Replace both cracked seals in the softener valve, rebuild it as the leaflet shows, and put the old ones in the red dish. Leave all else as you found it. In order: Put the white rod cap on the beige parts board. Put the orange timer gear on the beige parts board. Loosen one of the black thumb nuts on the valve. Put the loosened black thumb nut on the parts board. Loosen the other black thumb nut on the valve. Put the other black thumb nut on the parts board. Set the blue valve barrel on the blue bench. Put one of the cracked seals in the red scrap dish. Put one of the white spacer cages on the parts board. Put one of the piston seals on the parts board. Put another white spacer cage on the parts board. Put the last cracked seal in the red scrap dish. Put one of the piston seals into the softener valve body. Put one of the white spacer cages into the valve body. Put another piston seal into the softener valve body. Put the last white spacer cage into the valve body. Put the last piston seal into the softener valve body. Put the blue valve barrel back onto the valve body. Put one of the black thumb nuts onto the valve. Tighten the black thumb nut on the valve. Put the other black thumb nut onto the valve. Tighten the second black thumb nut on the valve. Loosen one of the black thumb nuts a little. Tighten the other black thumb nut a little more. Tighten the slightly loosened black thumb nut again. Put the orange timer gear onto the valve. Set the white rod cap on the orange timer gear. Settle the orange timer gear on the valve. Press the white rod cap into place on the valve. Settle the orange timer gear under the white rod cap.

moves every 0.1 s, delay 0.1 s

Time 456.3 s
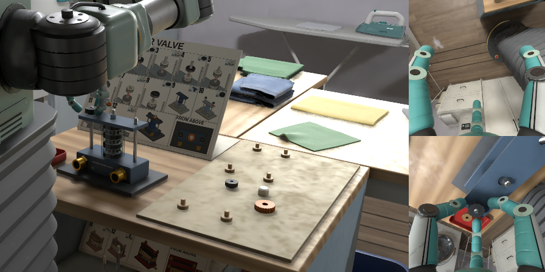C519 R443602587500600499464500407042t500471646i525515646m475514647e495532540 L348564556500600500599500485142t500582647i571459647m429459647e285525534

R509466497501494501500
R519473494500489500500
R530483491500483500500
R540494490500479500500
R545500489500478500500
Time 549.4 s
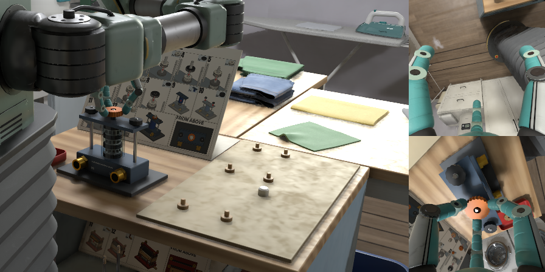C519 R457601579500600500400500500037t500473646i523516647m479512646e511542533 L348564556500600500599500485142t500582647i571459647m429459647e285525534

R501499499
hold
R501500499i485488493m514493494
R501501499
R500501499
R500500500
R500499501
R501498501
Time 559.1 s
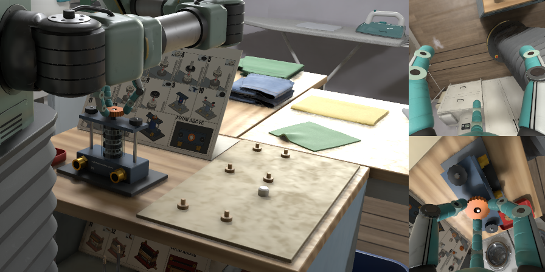C519 R457601579500600500400500500036t500474646i523516647m479513647e511542533 L348564556500600500599500485142t500582647i571459647m429459647e285525534

R501500497
R500499497
R500499498
hold
R500500498
hold
R501500498
R501499496
R500499498
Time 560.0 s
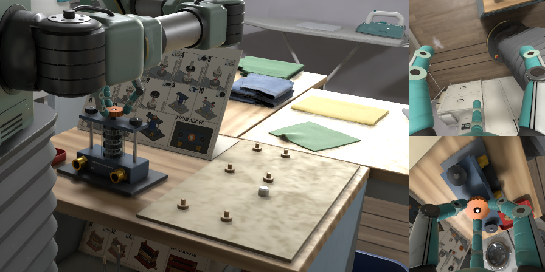C519 R457601579500600500400500500037t500474646i523516647m479513647e511542533 L348564556500600500599500485142t500582647i571459647m429459647e285525534

hold
R500500499
hold
R500501499
R500500498
R500499497
R500499496
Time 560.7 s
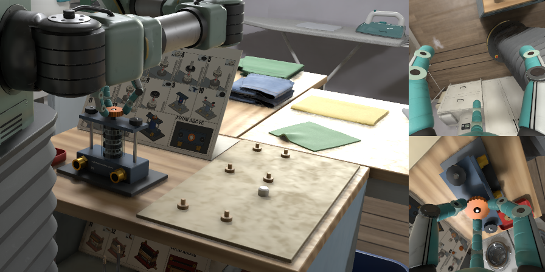C519 R457601579500600500400500500037t500473646i523515647m480513647e511542533 L348564556500600500599500485142t500582647i571459647m429459647e285525534

R499498496
R499497498
R500498499
hold
R501500499
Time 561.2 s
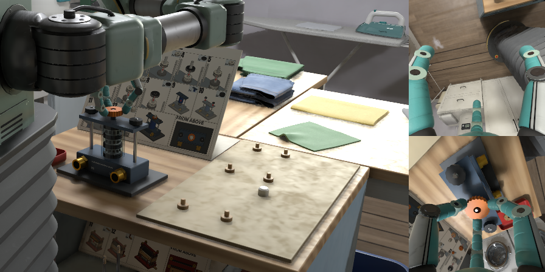C519 R457601579500600500400500500037t500473646i523515647m480513647e511542533 L348564556500600500599500485142t500582647i571459647m429459647e285525534

hold
R501501499
R500501498
Rt499514494i486487493m514491493
R500500497
R499499498
R500498498
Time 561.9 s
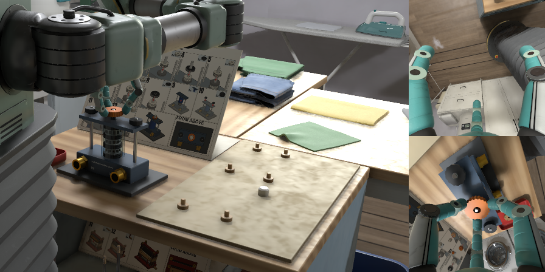C519 R456601579500600500400500500036t500473646i523515647m480513646e510542533 L348564556500600500599500485142t500582647i571459647m429459647e285525534

R500499498
R501500498
hold
R501501498
R500501498
R499500498
R500499499
R501499499t499515494m513491494
hold
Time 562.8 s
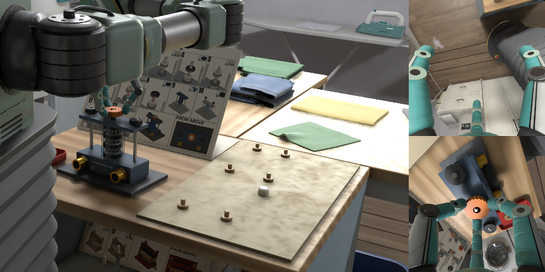C519 R456601579500600500400500500036t500473646i524515647m480512646e510542533 L348564556500600500599500485142t500582647i571459647m429459647e285525534

hold
R501500499
hold
R500499500
R499499501
R499498501
R501497501
R501497500
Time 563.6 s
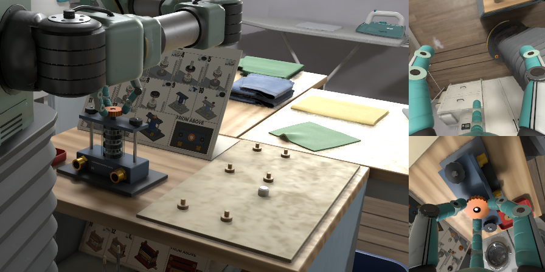C519 R456601580500600500400500500036t500473646i524515647m480512646e510542533 L348564556500600500599500485142t500582647i571459647m429459647e285525534

R500499498
R500500498
hold
hold
hold
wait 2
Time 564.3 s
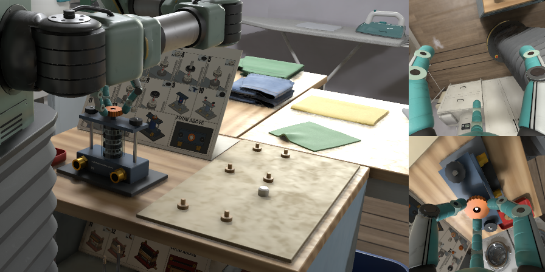C519 R456601580500600500400500500036t500473646i524515647m480512646e510542533 L348564556500600500599500485142t500582647i571459647m429459647e285525534

R501498498
hold
R502498498
R501499498
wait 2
Rt499515494i485489493m512490494
hold
R500500498
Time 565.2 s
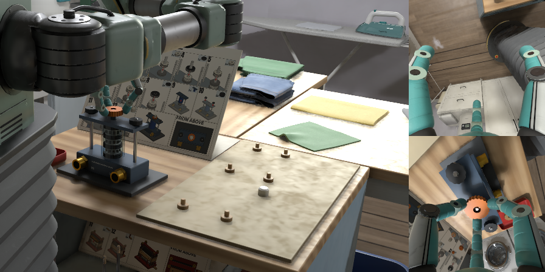C519 R456601579500600500400500500036t500473646i523515647m480512646e510542533 L348564556500600500599500485142t500582647i571459647m429459647e285525534

hold
hold
R501500499
R501501498
R501502498
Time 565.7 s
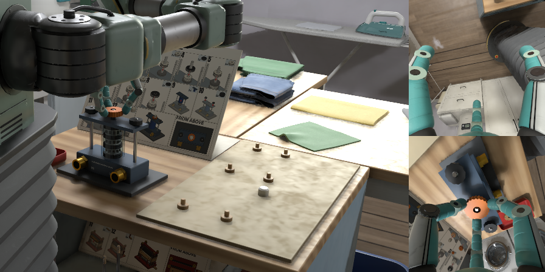C519 R456602579500600500400500500036t500473646i523515647m480512646e510542533 L348564556500600500599500485142t500582647i571459647m429459647e285525534

R500502498
hold
R500501498
R500501498
R500502498
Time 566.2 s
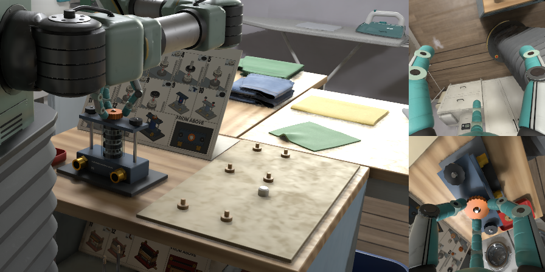C519 R456603579500600500400500500036t500473646i523515646m479512646e510543533 L348564556500600500599500485142t500582647i571459647m429459647e285525534

Rt499515494i486488493m513491494
R500501498
R500501498
hold
R501500498
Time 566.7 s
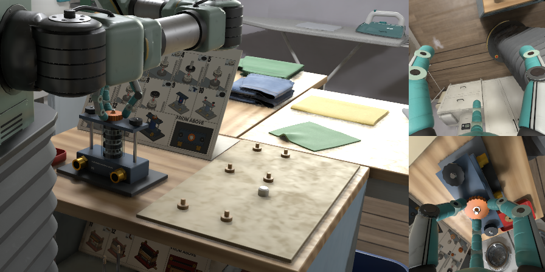C519 R456604579500600500400500500036t500473646i523515646m479512646e510543533 L348564556500600500599500485142t500582647i571459647m429459647e285525534

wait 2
Rt500508497i493493497m507496497
Rt500499500i499500500m501500500
Rt500499500i501501500m499501500
Rt500498500i502501500m498501500
Rt500497500i503501500m497501500
Rt500494500i505502500m493504500
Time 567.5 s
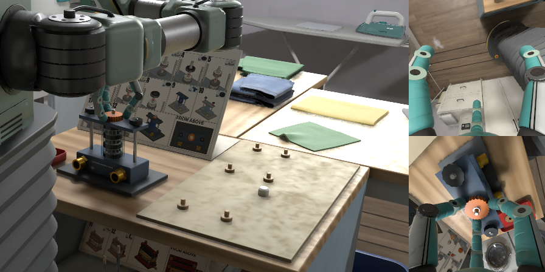C519 R456604579500600500400500500042t500470646i525517647m477513647e510544533 L348564556500600500599500485142t500582647i571459647m429459647e285525534

Rt500496500i504501500
Ri503500500
hold
hold
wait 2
R500489499
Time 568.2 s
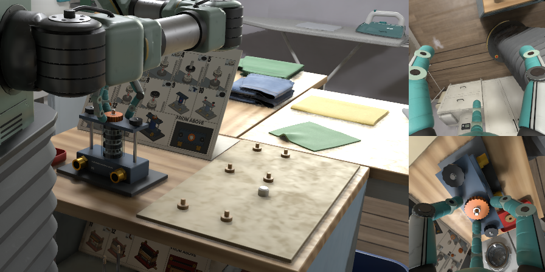C519 R456604579500600500400500500053t500465646i529517647m470517647e510544533 L348564556500600500599500485142t500582647i571459647m429459647e285525534

R500479499
R503468499
R509465498t500499501i499499500m501500500
R520471495t500501501i500499500
R530482491t500500501i499499500
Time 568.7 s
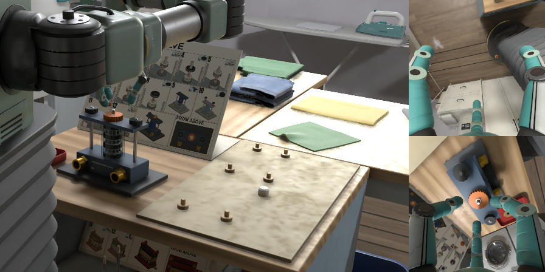C519 R459593579500600500400500500052t500465647i529517647m471517647e512536532 L348564556500600500599500485142t500582647i571459647m429459647e285525534

R540493488t500502500
R545498487t500502499i498499499m502499499
R548502487i499500500m501499500
R549504487i499500500m501499500
R549503487t500504499i495497499m505497499
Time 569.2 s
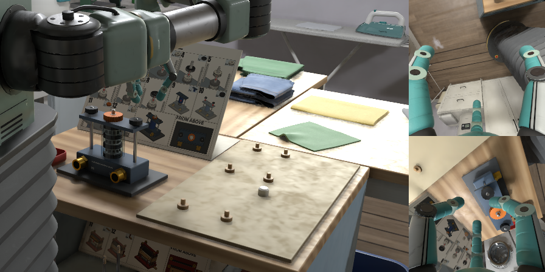C519 R479592575500600500400500500049t500468646i528516647m472516647e524536520 L348564556500600500599500485142t500582647i571459647m429459647e285525534

R549502487t500501500i499499500m501499500
R548502487t500503500i495497499m505497499
R547504487t500500501i501501501m499500501
R545508487
R543513486i501500500m499500500
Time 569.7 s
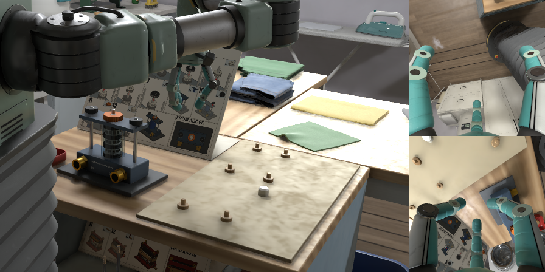C519 R499594571500600500400500500042t500470646i525514646m475514646e532536510 L348564556500600500599500485142t500582647i571459647m429459647e285525534

R542518485i501500500m500501500
R542520486t500501500i499499500m501500500
R542521486i499500500
R542521487
R542521487t500501500
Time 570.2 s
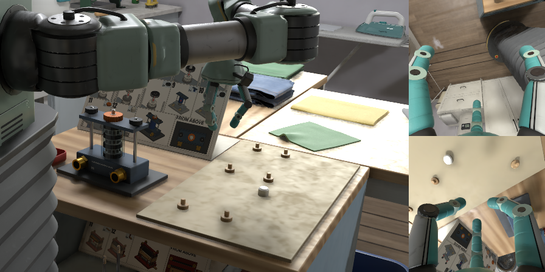C519 R520603566500600500400500500042t500471647i525514647m475515647e540542498 L349564556500600500599500485142t500582647i571459647m429459647e285525534

R542522488m501499500
R541522488t500504499i494497498m506497498
R539524488t500501500i499499500m501500500
R534526490
R527530491i502501501
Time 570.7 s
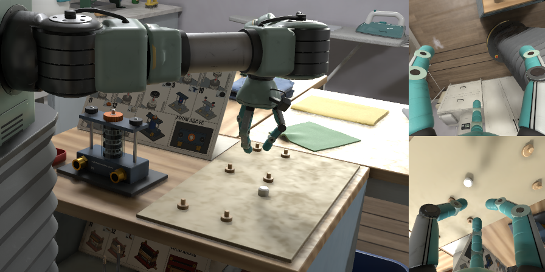C519 R539615562500600500400500500037t500473646i523513646m477514646e543547492 L349564556500600500599500485142t500582647i571459647m429459647e285525534

R516532494
R507532496m499500500
R501527499
R499521499
R499511499
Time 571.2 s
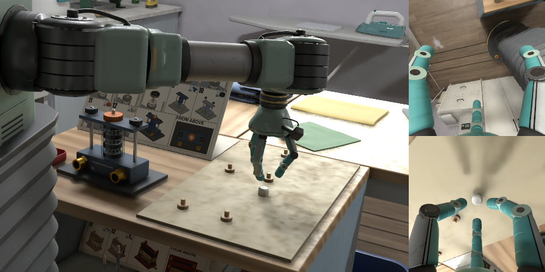C519 R544628561500600500400500500039t500472647i524514647m476514647e543553492 L349564556500600500599500485142t500582647i571459647m429459647e285525534

hold
R499499499
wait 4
R498498499
hold
R498498499
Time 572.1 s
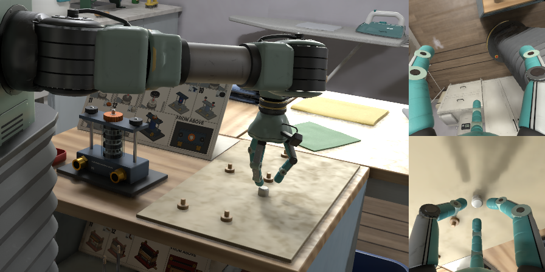C519 R543630561500600500400500500039t500472647i524514647m476514647e543553492 L349564556500600500599500485142t500582647i571459647m429459647e285525534

hold
hold
R499503500
R499508500t500501500i499500500m501499500
R498514500t500504499i495497498m505497498
R498516500t500501500i499500500m501499500
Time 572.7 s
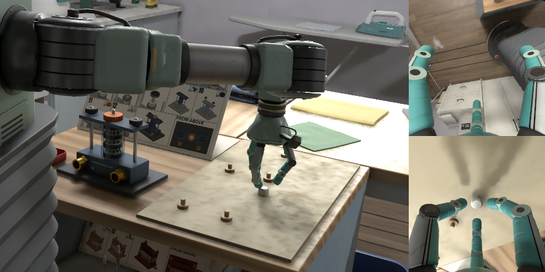C519 R543632561500600500400500500036t500474646i522513646m477513646e542555493 L349564556500600500599500485142t500582647i571459647m429459647e285525534

R498514500501501500500
R499510500i502501501m498501501
R499504500
hold
R499499499
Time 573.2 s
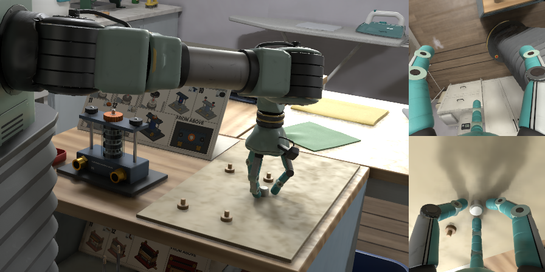C519 R543637562500600500400500501037t500474646i523513647m477513647e542557494 L349564556500600500599500485142t500582647i571459647m429459647e285525534

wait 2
Rt500505500i496497500m504498500
hold
Rt500505500i496497500m504498500
Rt500505500i495498500m504498500
Rt500505500i495498500m504498500
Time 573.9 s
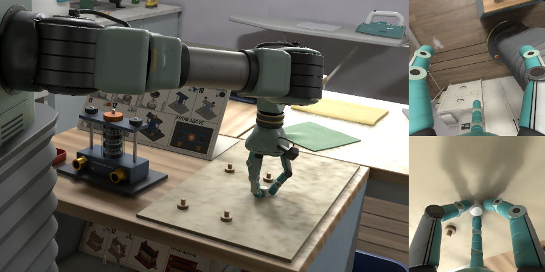C519 R543637562500600500400500501026t500480647i518510647m481511647e542557493 L349564556500600500599500485142t500582647i571459647m429459647e285525534

Rt500505500i495497500m504497500
Rt500499500i500499500m504497500
Rm505497500
Rm505498500
Rt500506498i493496497m504498498
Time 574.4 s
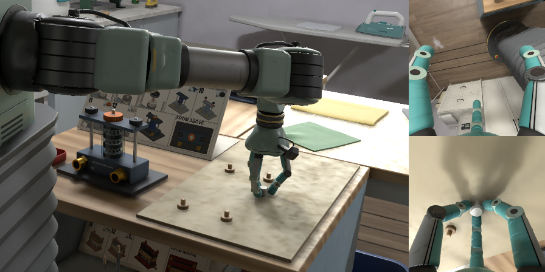C519 R543637562500600500400500501021t500480647i518510647m486507647e542557493 L349564556500600500599500485142t500582647i571459647m429459647e285525534

Rt500513495i484491492m513493492
Rt500516493i480489489m517491489
R499493499
R499483499
R498470499
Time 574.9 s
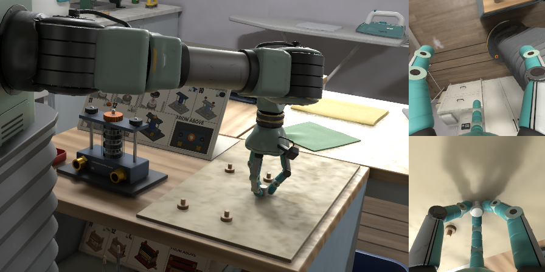C519 R543636562500600500400500501017t500483647i515509647m488507646e542557493 L349564556500600500599500485142t500582647i571459647m429459647e285525534

R494461499e502480499
R486458501
R477461504
R468466507
R461470509
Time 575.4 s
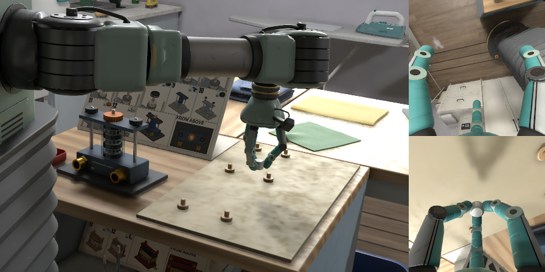C519 R536619563500600501400500501017t500483647i515509647m488507646e543548492 L349564556500600500599500485142t500582647i571459647m429459647e285525534

R458471511
R457471512
R457471512
R457471510
R457471509
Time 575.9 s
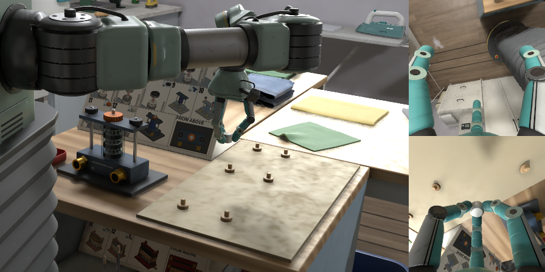C519 R517607567500600501400500501017t500483647i515509647m488507646e539543500 L349564556500600500599500485142t500582647i571459647m429459647e285525534

R457472509
R457473510m515491491
R458474510
R457476510
R455479510
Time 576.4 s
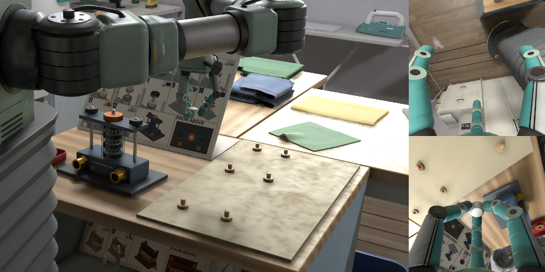C519 R497595571500600501400500501017t500483647i515509647m488507646e533538509 L348564556500600500599500485142t500582647i571459647m429459647e285525534

R453484511
R452490512
R452495512
R452497512
R451498512
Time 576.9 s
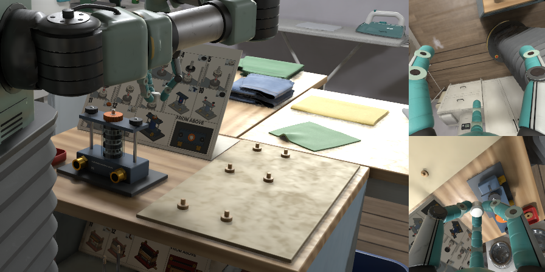C519 R476591576500600500400500501017t500483647i515509647m488507646e522535522 L348564556500600500599500485142t500582647i571459647m429459647e285525534

R450498511
R455501509
R466507506
R480513503
R491516501
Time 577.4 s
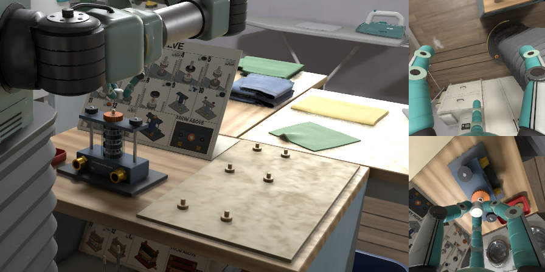C519 R457593579500600500400500501017t500483647i515509647m488507646e511537532 L348564556500600500599500485142t500582647i571459647m429459647e285525534

R498513499
R500508499
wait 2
Ri483488490m514491492
hold
R501499498
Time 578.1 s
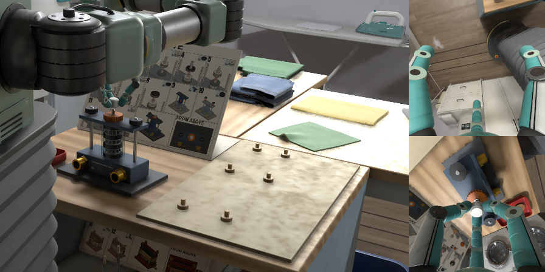C519 R456597579500600500400500501017t500482647i515509647m488507646e510540533 L348564556500600500599500485142t500582647i571459647m429459647e285525534

hold
hold
R502499498t499515492i482488489m515491491
R502500497
R501501497
R500502498t499516492i480487488m516490490
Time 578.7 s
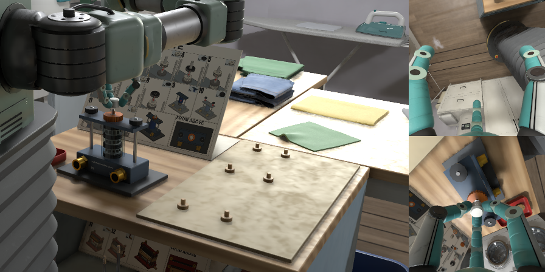C519 R457597579500600500400500501017t500483646i515509647m488507646e511540533 L348564556500600500599500485142t500582647i571459647m429459647e285525534

Rt499516492
R501501499i480487487m517489489
R501501499t499517491i479487487
R501502499t499517491i479486486
R500502499t499518491m518489488
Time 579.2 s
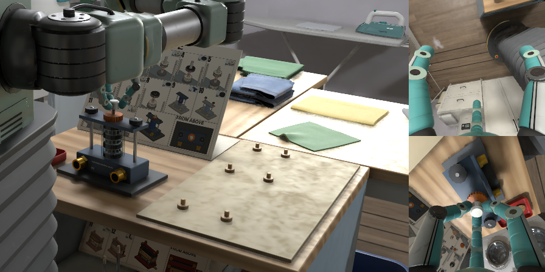C519 R457598579500600500400500501017t500483646i514510646m488507646e511541533 L348564556500600500599500485142t500582647i571459647m429459647e285525534

R500502498t499518491
R500502498t499518491
hold
R500502499
R501502499t499519490i477485485m520488487
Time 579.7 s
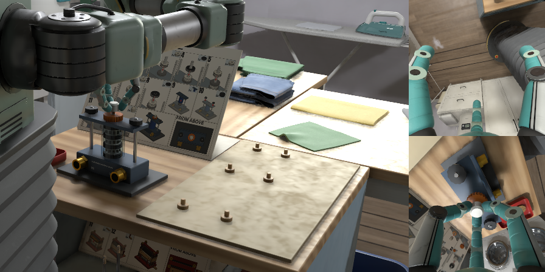C519 R457599579500600501400500501016t500483646i514509646m488507646e511541533 L348564556500600500599500485142t500582647i571459647m429459647e285525534

R501503499t499520489i477484484
R501503498t499520489
R501504498t499520489
R501497498
R501495498
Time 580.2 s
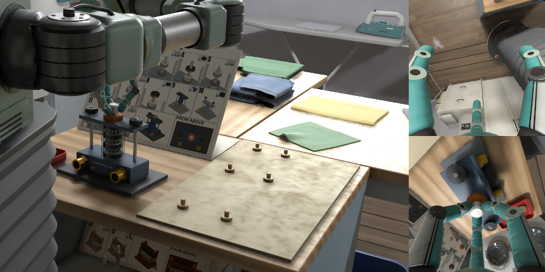C519 R457601579500600500400500501016t500483646i514509646m488507646e511542533 L348564556500600500599500485142t500582647i571459647m429459647e285525534

hold
hold
hold
hold
R501500498
R501503498
